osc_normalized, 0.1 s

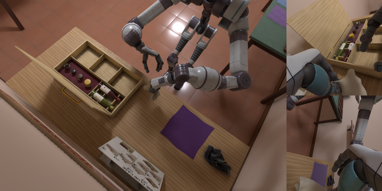R 698 -33 1109, 49 57 -66, -76 65 0, 48, tips 21 24 153, 29 93 154, 6 92 154. L 789 61 1072, -2 -3 -100, -76 65 0, 0, tips 21 -47 155, 30 -66 156, 5 -64 155. Base. Camera 1326 247 2197, -36 -18 -91, -60 80 8

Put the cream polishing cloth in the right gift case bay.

[-0.007, -0.005, -0.008, 0.011, -0.001, -0.001, 0.23, 0.000, 0.006, -0.006, 0.000, 0.000, 0.000, 0.000, 0.000, 0.000, 0.002, 0.010, 0.015, 0.046, -0.049, 0.000, 1.00, 0.000, 0.000, 0.000, 0.000, 0.000, 0.000, 0.000, 0.000, 0.000, 0.000, 0.000, 0.000]
